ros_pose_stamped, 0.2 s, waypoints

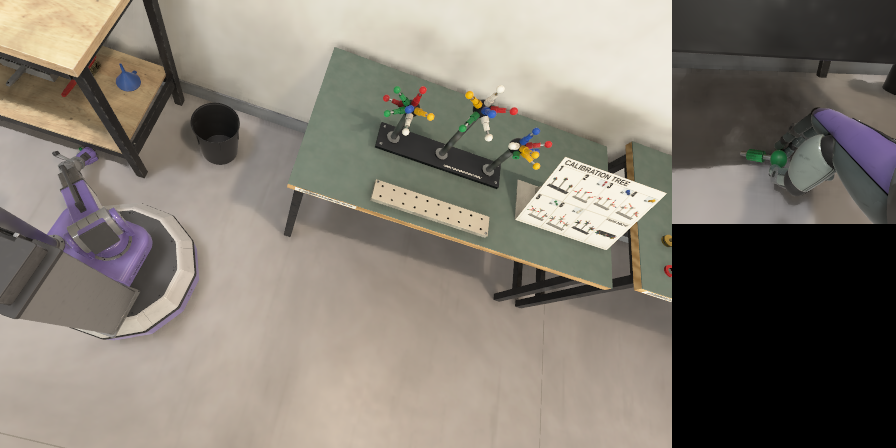R 482 518 29, 26 50 -83, 93 -37 7, 20, tips 15 29 122, 24 65 123, 6 63 125, -9 30 71, -17 31 63. Base. Camera -168 -693 1960, 38 -7 -92, 32 -93 20
pose: {position: {x: 0.4816, y: 0.5178, z: 0.0288}, orientation: {x: -0.785, y: -0.544, z: -0.262, w: 0.137}}
gripper: {position: 0.0201}
thumb: {thumb_x: 0.0152, thumb_y: 0.0288, thumb_z: 0.1222}
index: {index_x: 0.0240, index_y: 0.0650, index_z: 0.1228}
middle: {middle_x: 0.0064, middle_y: 0.0628, middle_z: 0.1246}
ring: {ring_x: -0.0085, ring_y: 0.0299, ring_z: 0.0710}
little: {little_x: -0.0171, little_y: 0.0308, little_z: 0.0628}
base: {forward: 0.0000, left: 0.0000, turn_left: 0.000}

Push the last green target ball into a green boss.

pose: {position: {x: 0.4632, y: 0.5163, z: 0.0335}, orientation: {x: -0.784, y: -0.546, z: -0.264, w: 0.134}}
gripper: {position: 0.0053}
thumb: {thumb_x: 0.0151, thumb_y: 0.0343, thumb_z: 0.1209}
index: {index_x: 0.0240, index_y: 0.0649, index_z: 0.1228}
middle: {middle_x: 0.0062, middle_y: 0.0568, middle_z: 0.1226}
ring: {ring_x: -0.0087, ring_y: 0.0296, ring_z: 0.0698}
little: {little_x: -0.0161, little_y: 0.0311, little_z: 0.0648}
base: {forward: -0.0001, left: 0.0005, turn_left: 0.000}
